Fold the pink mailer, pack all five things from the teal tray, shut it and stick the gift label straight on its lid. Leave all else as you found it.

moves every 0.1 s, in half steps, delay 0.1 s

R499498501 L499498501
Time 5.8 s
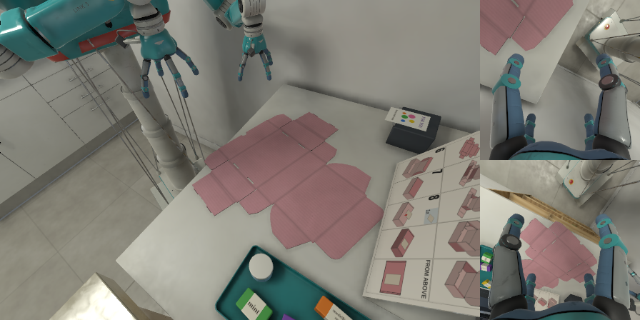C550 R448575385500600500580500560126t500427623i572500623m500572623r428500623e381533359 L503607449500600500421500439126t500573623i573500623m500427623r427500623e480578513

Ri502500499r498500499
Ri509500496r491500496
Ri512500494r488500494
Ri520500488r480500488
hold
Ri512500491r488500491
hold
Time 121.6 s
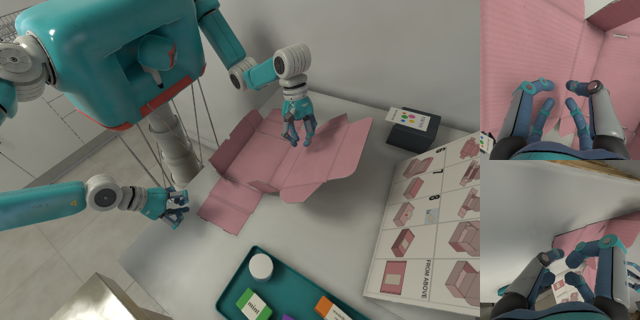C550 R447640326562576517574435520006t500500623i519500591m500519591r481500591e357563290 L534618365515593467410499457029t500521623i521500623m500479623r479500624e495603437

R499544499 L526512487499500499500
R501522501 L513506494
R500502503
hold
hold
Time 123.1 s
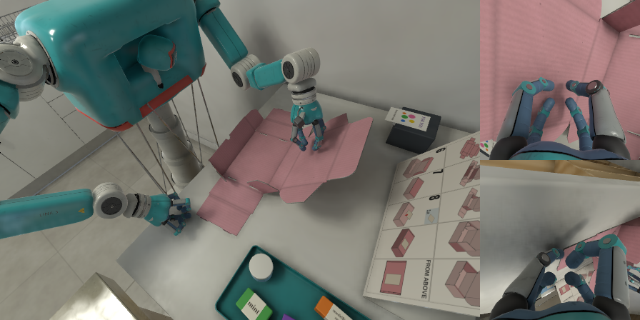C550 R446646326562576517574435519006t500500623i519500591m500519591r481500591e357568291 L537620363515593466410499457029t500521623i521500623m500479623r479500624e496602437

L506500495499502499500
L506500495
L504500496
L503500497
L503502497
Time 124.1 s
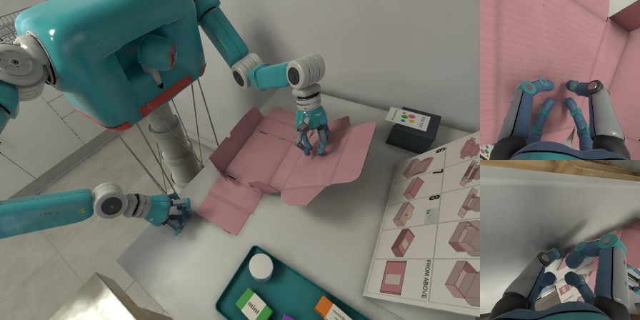C550 R446646326562576517574435519006t500500623i519500591m500519591r481500591e357568291 L541623360516593465409500458029t500521623i521500623m500479623r479500624e497600436

L506504497
L506504497
L504502499
L504502499
hold
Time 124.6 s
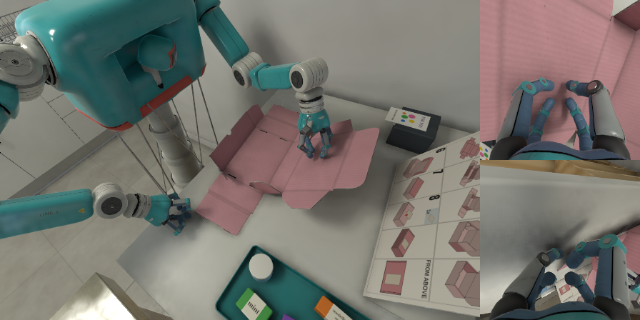C550 R446646326562576517574435519006t500500623i519500591m500519591r481500591e357568291 L542625359516593466409500458029t500521623i521500623m500479623r479500624e498600435

hold
hold
R501498504 L500498500
R503500506 L501500499
R504502507
R505500506 L500498500
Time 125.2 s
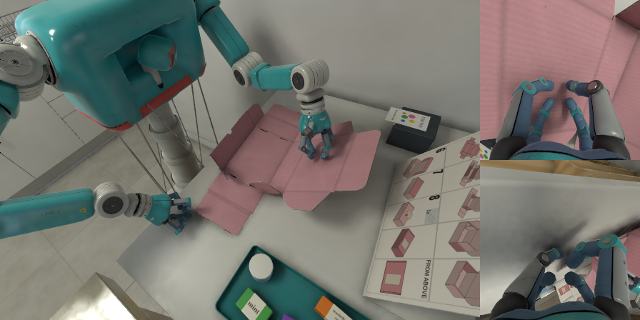C550 R447647327562576517574435519006t500500623i519500591m500519591r481500591e358569291 L543626359516593465409500458029t500521623i521500623m500479623r479500624e498599435

R508498506
R514498506 L499496501
R517498506
R515496505
R514496506
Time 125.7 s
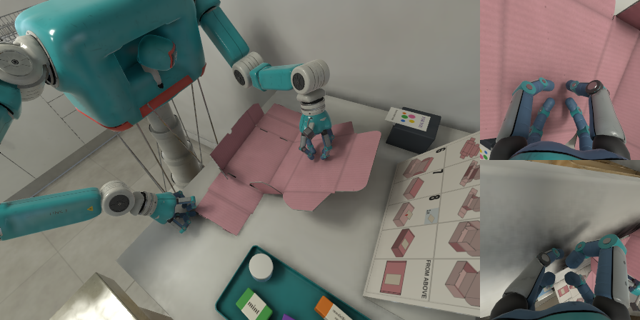C550 R450648328562576517574435519006t500500623i519500591m500519591r481500591e361571291 L543626359516593465409500458029t500521623i521500623m500479623r479500624e498599435

R514498506
R514498503
R517496504
R515496505
R513496505
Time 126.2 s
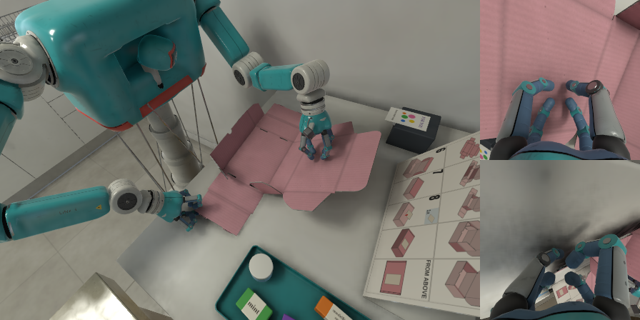C550 R454648329562576517574435519006t500500623i519500591m500519591r481500591e364573291 L543626359516593465409500458029t500521623i521500623m500479623r479500624e498599435

R507496505
hold
hold
hold
L496492504
L491486505
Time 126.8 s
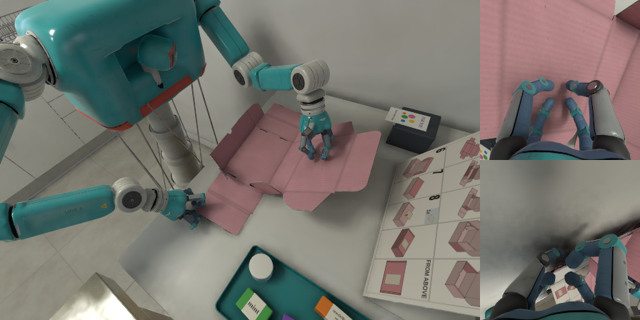C550 R456648330562576517574435519006t500500623i519500591m500519591r481500591e366574291 L543626359516593465409500458029t500521623i521500623m500479623r479500624e498599435

L490484507
L490484507
L488486508
L488486505
L488486505
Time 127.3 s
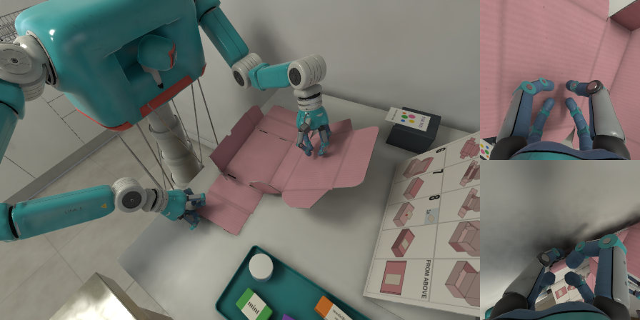C550 R456648330562576517574435519006t500500623i519500591m500519591r481500591e366574291 L541623361516592465409500458029t500521623i521500623m500479623r479500624e497600436

L485486508
L474494516501500504500e495514513
L462506524501500507500
L458512528502502509500
L455512528502502509500
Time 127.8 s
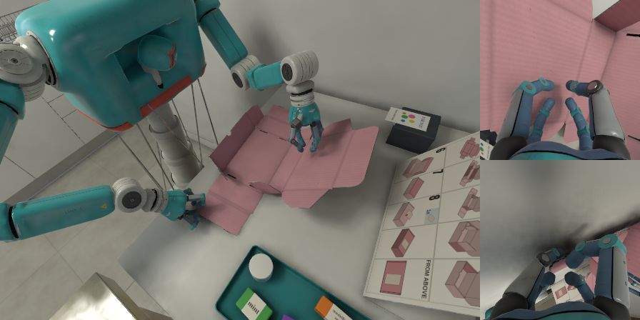C550 R456648330562576517574435519006t500500623i519500591m500519591r481500591e366574291 L535622364513593466409498458029t500521623i521500623m500479623r479500624e495604438

L453512529502502509500
L452510530502502509500
L453510529502502509500
L455512528502500509500
L455514528502500509500
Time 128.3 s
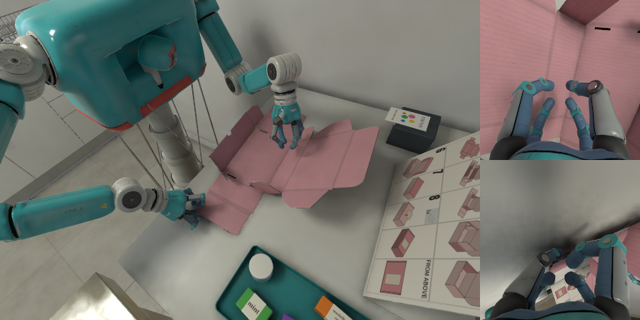C550 R456648330562576517574435519006t500500623i519500591m500519591r481500591e366574291 L522626372505594468409491460029t500521623i521500623m500479623r479500624e488611443

L455516528502502509500
L462522524502502509500
L469530520505502509500
L472534514507502507500
L473536512507502507500
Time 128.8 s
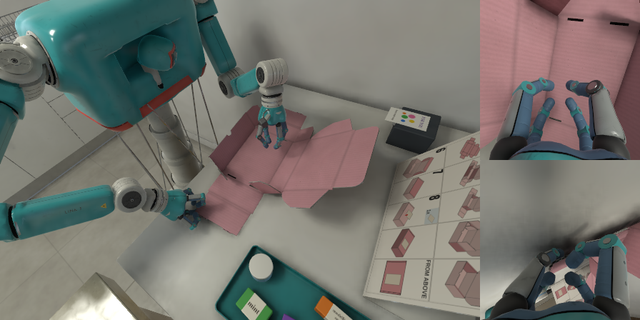C550 R456648330562576517574435519006t500500623i519500591m500519591r481500591e366574291 L511634379497596471409485460029t500521623i521500623m500479623r479500624e479618448

L473534512507500507500
L473532512507500507500
L483522508
L496514504
L501508501
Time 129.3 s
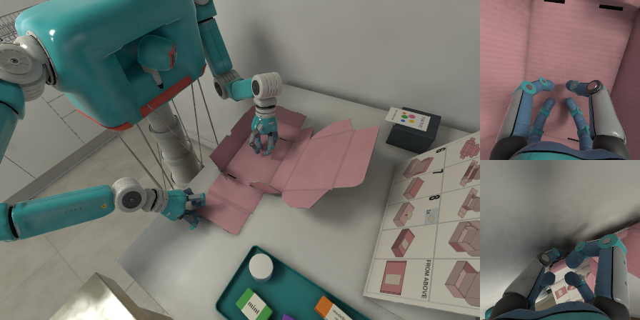C550 R456648330562576517574435519006t500500623i519500591m500519591r481500591e366574291 L505642381491597476410482460029t500521623i521500623m500479623r479500624e475620451

L499508501
L499508501
L500508500
hold
hold
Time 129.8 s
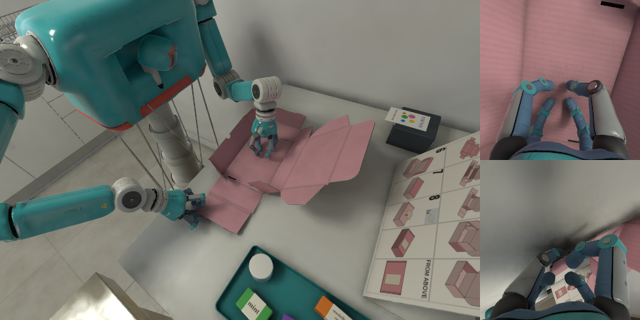C550 R456648330562576517574435519006t500500623i519500591m500519591r481500591e366574291 L505645381491597476410482460029t500521623i521500623m500479623r479500623e475620451

hold
Rt500501500 L499500501
L499506501r500500499
L499510501
L500512500r499500500
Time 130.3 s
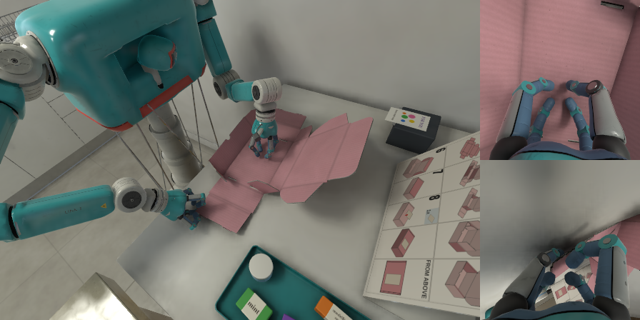C550 R456648330562576517574435519006t500500623i519500591m500519591r481500591e366574291 L505646381492597475410482460029t500521623i521500623m500479623r479500623e475621452

R500496500499500501500 L499512501m500499501
L499512501m500498502
Lr497500502
L499514501
L499514501500500503500m500497503r496500503
Lm500496503
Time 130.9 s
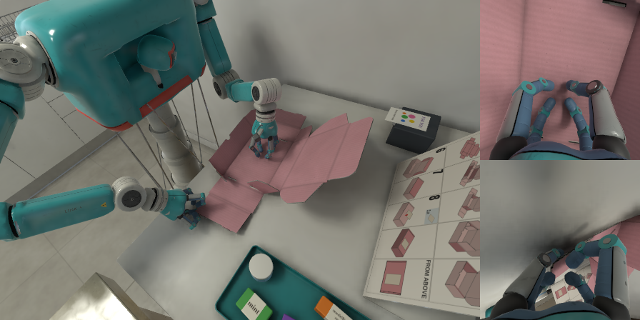C550 R456647330562577516574436520006t500500623i519500591m500519591r481500591e366574291 L505646381492597475410482460028t500521623i521500623m500481622r481500621e475621452

Lr495500503
Lm500495503r495500503
Lr494500503
Lm500494504r494500504
Lr493500504
L499514501
Lm500493504r492500504
R503492500501500499500
R503482500504498496500t500500501 L497514500m500492504r491500504
R504474502506498492500
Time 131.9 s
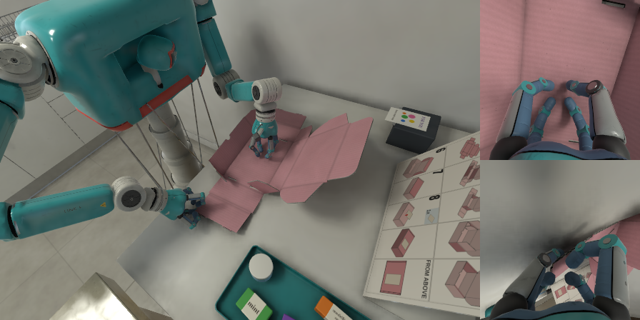C550 R456646330563576517573435519006t500500623i519500591m500519591r481500591e366573291 L505646381492597475410482460027t500521623i521500623m500481623r481500623e475621452

R504472502508498490500 Lm500491503r490500504
R504472502507496493500
R506472503507496493500t500501499 Lm500490503r489500504
R505472506506496492500
R505474506509496492500 Lm500489504r488500504
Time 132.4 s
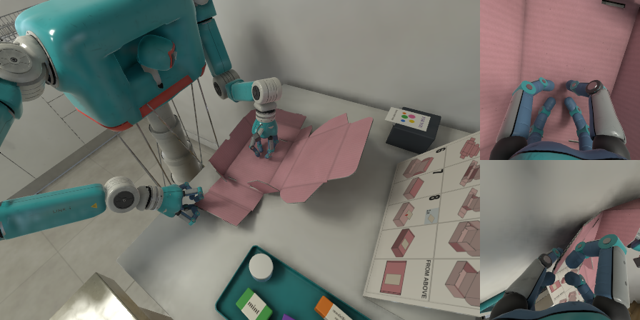C550 R457640331568570523568429517007t500498625i519500591m500519591r481500591e364570290 L505646381492597475410482460027t500521623i521500623m500481623r481500623e475621452

R507474507509496492500
R508476509509494492500t500502498 Lr487500504
R507476510509494492500 Lm500488504
R505476509509494492500t500503498 L499514501r486500504
R507474510507496493500 Lm500487504
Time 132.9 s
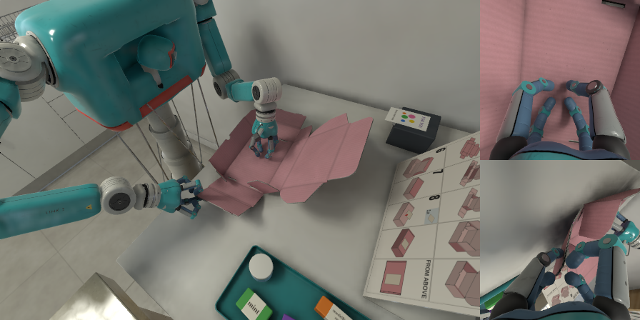C550 R459633334571562532562422514007t500499624i519500591m500519591r481500591e363566289 L505646381492597475410482460027t500521623i521500623m500481623r481500623e475621452

R509476513507498493500 Lr485500504
R509478516507498493500
R509478516506498495500 Lm500486504
R509478513506498495500t500502499 Lr484500504
R508478512506498495500 Lm500485504
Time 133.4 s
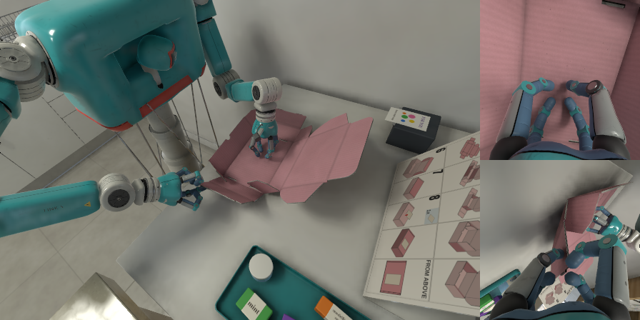C550 R461628338574556537557418511006t500500623i519500591m500519591r481500591e364565289 L505646381492597475410482460028t500521623i521500623m500481623r481500623e475621452

R509478513504498496500 Lr483500504
R511482517504500496500t500502499
R512484519503500497500 Lm500484504
R512484519504498499500
R513482520504498499500 Lr483500504
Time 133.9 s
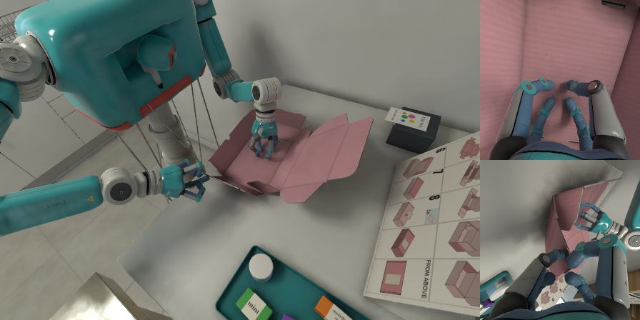C550 R464623342576552540554416508005t500501623i519500591m500519591r481500591e364567289 L505646381492597475410482460028t500521623i521500623m500480623r480500622e475621452

R512482522504498499500 Lm500484504r483500505
R510484520t500501500
R513486520 Lr483500505
R515490522t500501500 Lm500484504r483500505
R513490523t500500499e515514502
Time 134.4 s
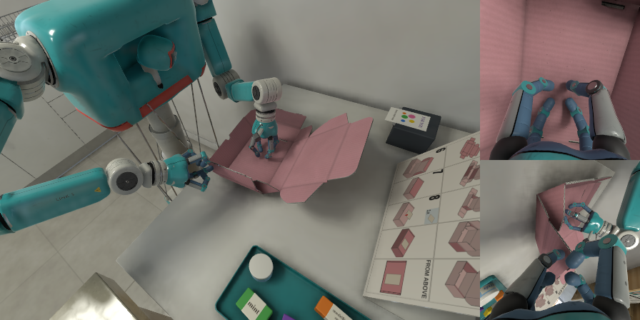C550 R467620348575550543553415506004t500501623i519500591m500519591r481500591e368569289 L505646381492596475410482460029t500521623i521500623m500479623r479500623e475621452

R512488522t500499500
R512488522 Lr483500505
R513490523t500499500
R514494525
R515496522
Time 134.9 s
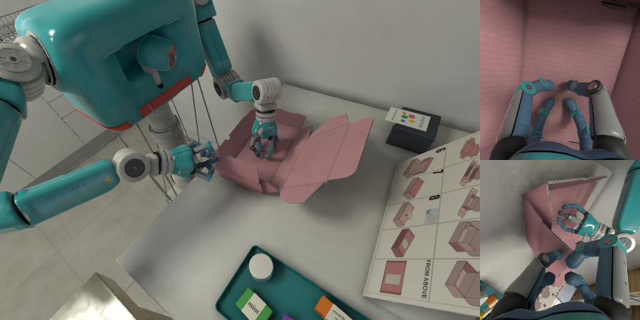C550 R470617354575550542553415506006t500500623i519500591m500519591r481500591e373574291 L505646381492596475410482460030t500521623i521500623m500478623r479500623e475621452

R515496522t500500501 Lm500485504r483500505
R515496522
R515496522
R512496519 Lr482500505
hold
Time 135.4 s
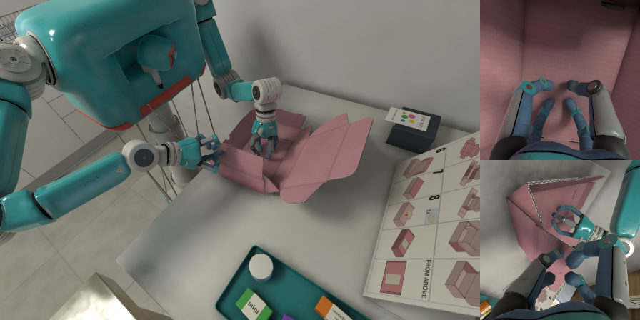C550 R474617360575550542553415506006t500500624i519500591m500519591r481500591e378580293 L505646381492596475410482461030t500521623i521500623m500478623r479500623e475621452

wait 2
Rt500500499 Lm500485504
hold
R501500501
Lm500486504
hold
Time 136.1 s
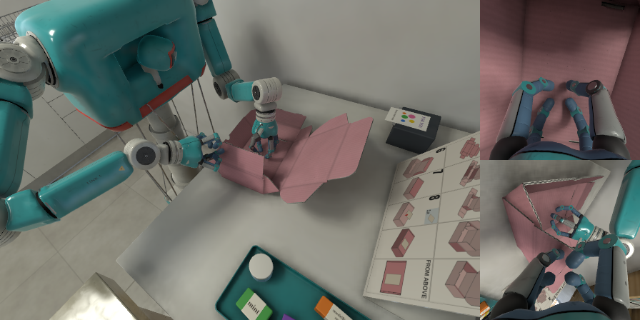C550 R474617360575550542553415506005t500501622i519500591m500519591r481500591e378580293 L505646381492596475410482460030t500521623i521500623m500478623r479500623e475621452

hold
R508500509t500499501 Lm500486505
R513500518
R516500521
R515500519t500499501 L498516504m500487504
R513502518
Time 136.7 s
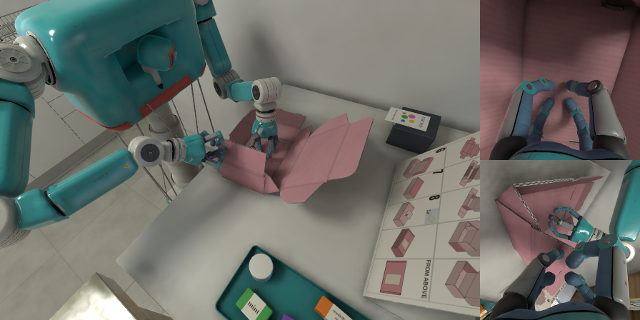C550 R476618363575550542553415506006t500500623i519500591m500519591r481500591e381583294 L505645381492596475410482460030t500521623i521500623m500478624r478500624e475621452

R513504518 L498514504
R513506518
R512504516 Lr483500504
R507502510
Lr484500504
